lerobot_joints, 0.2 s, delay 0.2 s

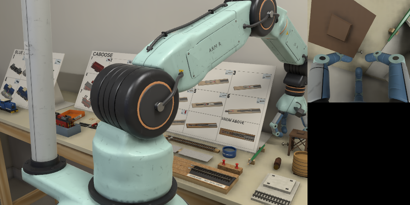R joints 11 59 60 5 60 -101, 633 -112 32, -3 6 -100, 4 100 6, 34, tips 0 -25 133, 22 12 133, -21 12 132. Torso joints 315. Base. Camera -391 -340 451, 76 59 -29, 61 -79 -2
{"j1.pos": 11.1, "j2.pos": 58.6, "j3.pos": 59.5, "j4.pos": 4.7, "j5.pos": 59.7, "j6.pos": -101.2, "grip.pos": 24, "thumb_x.pos": 0.0, "thumb_y.pos": -24.8, "thumb_z.pos": 132.5, "index_x.pos": 22.0, "index_y.pos": 12.3, "index_z.pos": 133.0, "middle_x.pos": -21.1, "middle_y.pos": 12.4, "middle_z.pos": 132.2, "t1.pos": 314.6, "forward.pos": 0.0, "left.pos": 0.0, "turn_left.pos": 0.0}

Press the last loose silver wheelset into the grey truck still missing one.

{"j1.pos": 10.8, "j2.pos": 59.6, "j3.pos": 59.2, "j4.pos": 3.9, "j5.pos": 58.9, "j6.pos": -100.5, "grip.pos": 24, "thumb_x.pos": 0.0, "thumb_y.pos": -24.0, "thumb_z.pos": 132.4, "index_x.pos": 22.1, "index_y.pos": 12.4, "index_z.pos": 133.0, "middle_x.pos": -21.3, "middle_y.pos": 12.6, "middle_z.pos": 132.4, "t1.pos": 314.6, "forward.pos": -0.1, "left.pos": 0.0, "turn_left.pos": 0.0}
